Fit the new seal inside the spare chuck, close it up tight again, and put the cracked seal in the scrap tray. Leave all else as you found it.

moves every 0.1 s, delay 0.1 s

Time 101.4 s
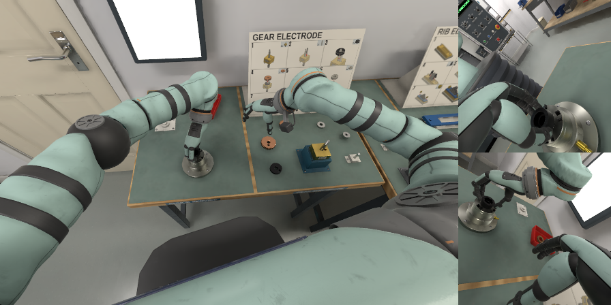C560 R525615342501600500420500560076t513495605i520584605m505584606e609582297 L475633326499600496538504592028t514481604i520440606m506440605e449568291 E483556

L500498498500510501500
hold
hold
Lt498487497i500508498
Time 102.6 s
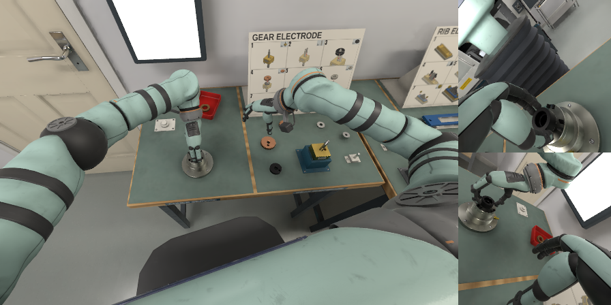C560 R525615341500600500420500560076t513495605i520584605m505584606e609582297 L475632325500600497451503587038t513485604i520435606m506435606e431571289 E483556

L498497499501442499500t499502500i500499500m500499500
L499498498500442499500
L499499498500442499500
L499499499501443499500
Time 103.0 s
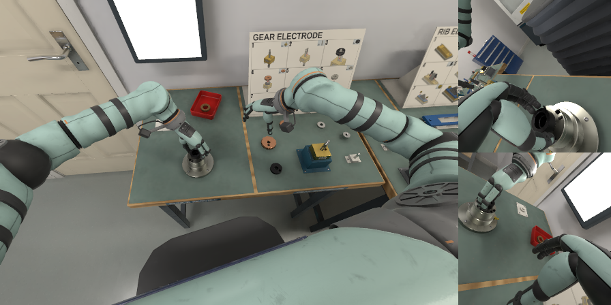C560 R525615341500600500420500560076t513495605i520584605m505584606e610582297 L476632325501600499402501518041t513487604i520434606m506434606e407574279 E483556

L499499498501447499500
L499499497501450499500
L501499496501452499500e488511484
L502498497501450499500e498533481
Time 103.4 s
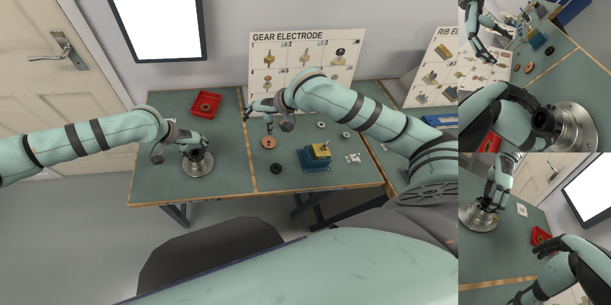C560 R525615342501600500420500560076t513495605i520584605m505584606e610582297 L476633325501600500417501444041t513487604i520434606m506434606e397573272 E483556

L500498499502447500500
L500499500502444500500
L500499500502442500500
L500498500502441501500
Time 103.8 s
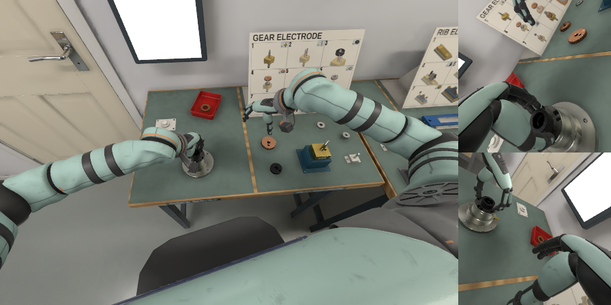C560 R525615342501600500420500560076t513495605i520584605m505584606e610582297 L477633325501600501487501401041t513487604i520434606m506434606e405590268 E483556

L501497499502447502500
L500498498502460502500
L500499498501474502500e530515499
L499498498501488502500
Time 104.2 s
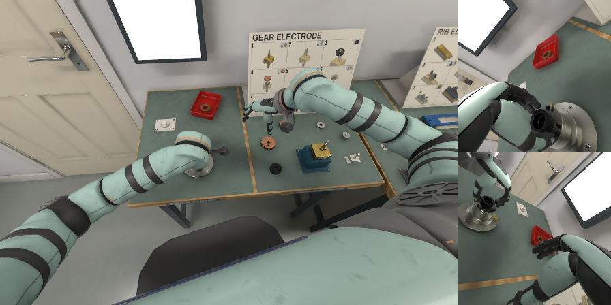C560 R525615342500600500420500560076t513495605i520584605m505584606e609582297 L476633326499600502547502412041t513487604i520434606m506434606e422602267 E483556

L499498499
hold
hold
L499498499t500495500i500506500m500506500
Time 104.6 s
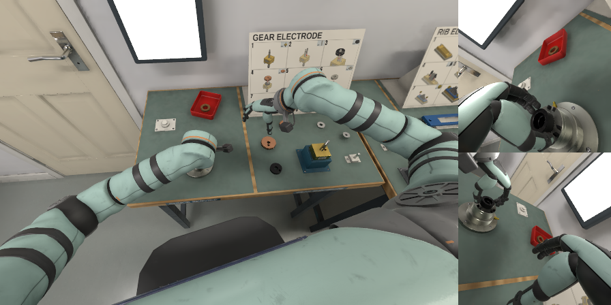C560 R525615342501600500420500560076t513495605i520584605m505584606e609582297 L477633326498600503549503413041t513487604i520434606m506434606e424602267 E483556

L499498500500501500500
Lt500495500i500506500m500506500
L499499499500501500500t500501500i500506500m500506500
L499499499500502500500t500501500i500506500m500506500
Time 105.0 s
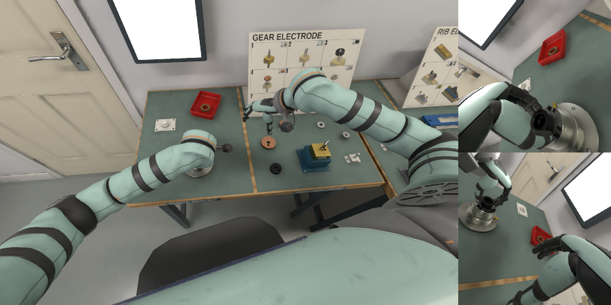C560 R525615342501600500420500560076t513495605i520584605m505584606e609582297 L476633326498600503548503412032t512484605i520441606m506440606e423602267 E483556

Lt500497499i500502499m500502499
L500499498500502500500t501489499i500503499m499503498
L500499498500504500500t501482497i499506498m499505497
L500498498500509500500t501482496i499508498m499507497
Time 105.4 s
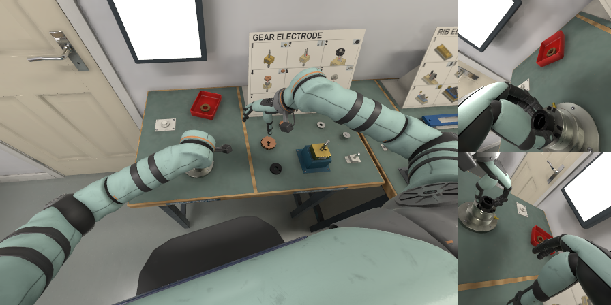C560 R525615342501600500420500560076t513495605i520584605m505584606e609582297 L476633326498600503544503410029t513483604i520442605m505441605e422601268 E483556

L499498499500517500500t501483496i499509498m500509497
L499499499500533499500i499510498
L499499499499548499500
L499499499499555499500e455459502
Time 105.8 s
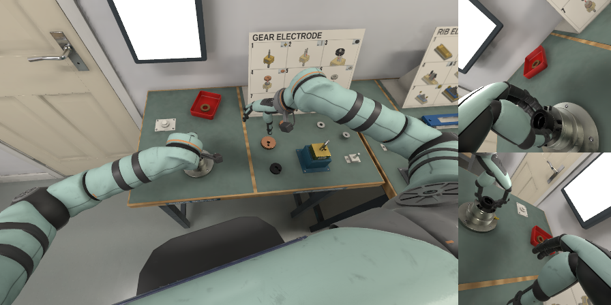C560 R525615342501600500420500560076t513495605i520584605m505584606e609582297 L476633326499600502498502400028t513483604i520442606m505442605e408591269 E483556

L499498499500556499500
L499498498499555499500
L499499498499553499500
L498499499499550499500
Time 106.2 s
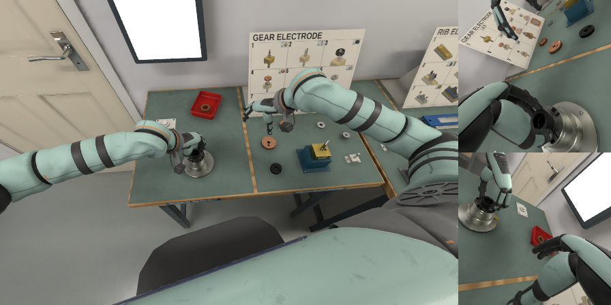C560 R525615342501600500420500560076t513495605i520584605m505584606e610582297 L476633325501600501424501434028t513482604i520442606m505441605e397573272 E483556

L498498500500548499500
L498498501500549499500
L499498500499553499500t499484496
L499498500499556499500
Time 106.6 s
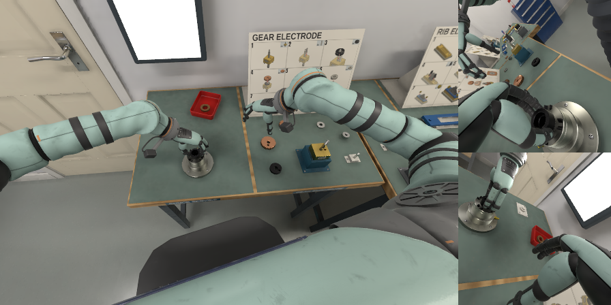C560 R525615342501600500420500560076t513495605i520584605m505584606e609582297 L475633325501600500400501494028t515482604i520441606m505441605e400570276 E483556

L499498500499556499500
L500498500499555500500
L500498500500555500500t497485496i499511497
L500499499500556500500
